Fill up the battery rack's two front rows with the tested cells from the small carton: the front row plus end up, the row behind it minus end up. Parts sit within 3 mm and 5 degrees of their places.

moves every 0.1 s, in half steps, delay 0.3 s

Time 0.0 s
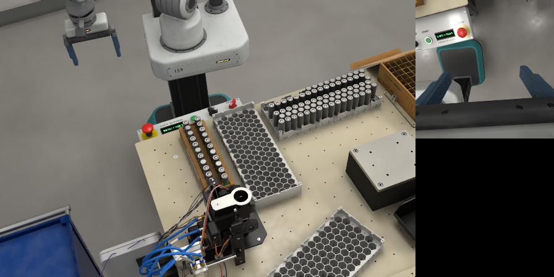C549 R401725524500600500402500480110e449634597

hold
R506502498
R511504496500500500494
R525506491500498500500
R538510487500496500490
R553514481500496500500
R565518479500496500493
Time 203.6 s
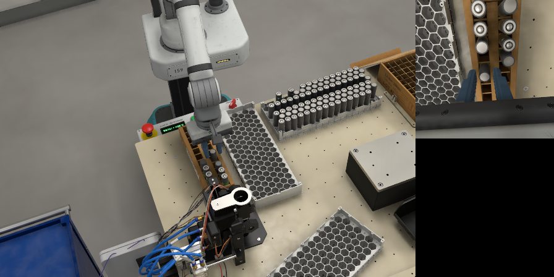C549 R478770468500600500406500467026e465656542

hold
hold
hold
hold
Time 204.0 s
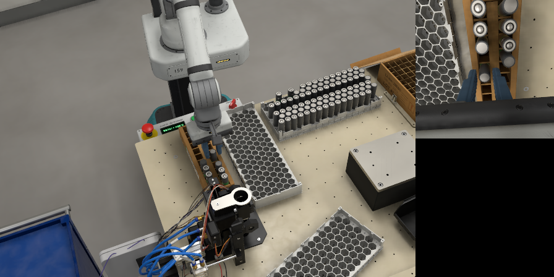C549 R478770468500600500406500467020e465656542

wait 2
R500490500
R500482500
R501468502
R500454500
R501438497
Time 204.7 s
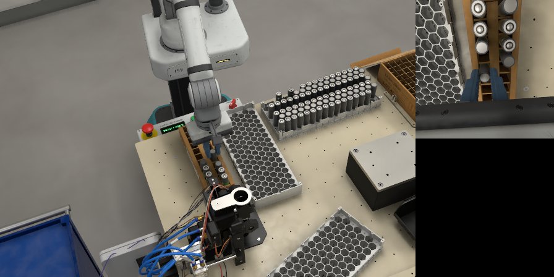C549 R478769468500600500406500467017e465655543

R500430500
R503432503
R507440508
R522452520
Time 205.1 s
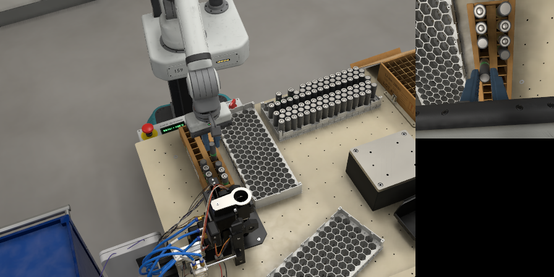C549 R478758468500600500406500467017e464652548

R539464533
R557478548
R569490558
R576496565
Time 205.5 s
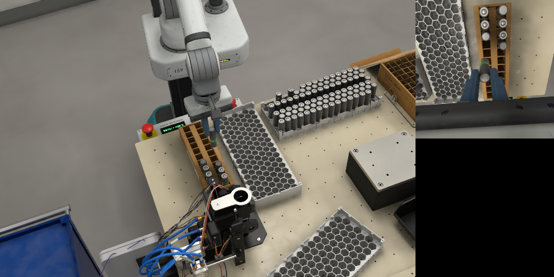C549 R481746471500600500406500467017e464648555

R577500568
R579500568
R581500567
R579500563
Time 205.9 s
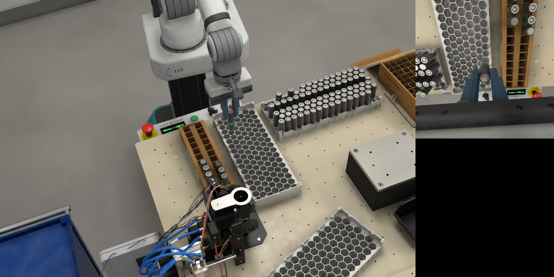C549 R496744484499600500406499467017e469644563

R575500563
R570500560
R565500560
R559502553
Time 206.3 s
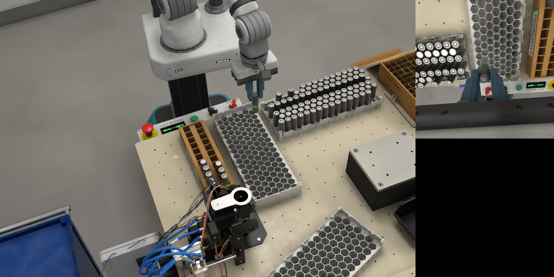C549 R511745496499600500406499467017e472642569

R553504547
R546504541
R542506536
R533512529
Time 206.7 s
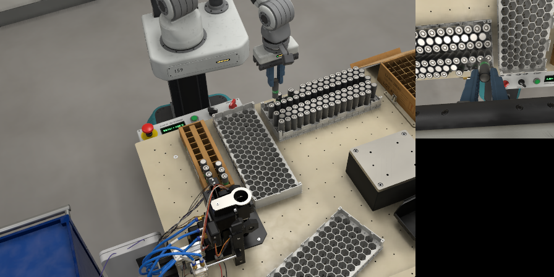C549 R527745510500600500406499467017e477641575

R526520520
R514522510
R504522505
R500516500
